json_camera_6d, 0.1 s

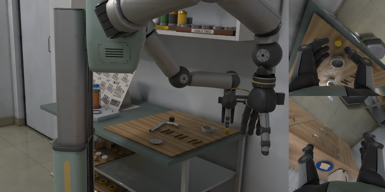R 311 118 964, -3 97 23, 5 -23 97, 126, tips 0 -75 145, 23 74 147, 0 74 147, -23 74 147. L 428 135 1809, -1 96 29, -24 28 -93, 40, tips 0 30 145, 23 -28 146, 0 -28 147, -23 -28 146. Base. Camera 614, 2 -97 -23
{"right": {"position": [0.311, 0.118, 0.964], "rotation": [-0.999, -0.037, 0.039, 0.046, -0.231, 0.972], "gripper": 0.126, "thumb": [0.000, -0.075, 0.145], "index": [0.023, 0.074, 0.147], "middle": [0.000, 0.074, 0.147], "ring": [-0.023, 0.074, 0.147]}, "left": {"position": [0.428, 0.135, 1.809], "rotation": [0.970, 0.076, -0.229, -0.242, 0.279, -0.929], "gripper": 0.040, "thumb": [0.000, 0.030, 0.145], "index": [0.023, -0.028, 0.146], "middle": [0.000, -0.028, 0.147], "ring": [-0.023, -0.028, 0.146]}, "base": [0.000, 0.000, 0.000]}

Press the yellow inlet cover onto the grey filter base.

{"right": {"position": [0.311, 0.118, 0.964], "rotation": [-0.999, -0.038, 0.039, 0.046, -0.231, 0.972], "gripper": 0.126, "thumb": [0.000, -0.075, 0.145], "index": [0.023, 0.074, 0.147], "middle": [0.000, 0.074, 0.147], "ring": [-0.023, 0.074, 0.147]}, "left": {"position": [0.428, 0.149, 1.812], "rotation": [0.970, 0.077, -0.229, -0.242, 0.279, -0.929], "gripper": 0.040, "thumb": [0.000, 0.029, 0.145], "index": [0.023, -0.028, 0.146], "middle": [0.000, -0.028, 0.147], "ring": [-0.023, -0.027, 0.146]}, "base": [0.000, 0.000, 0.000]}
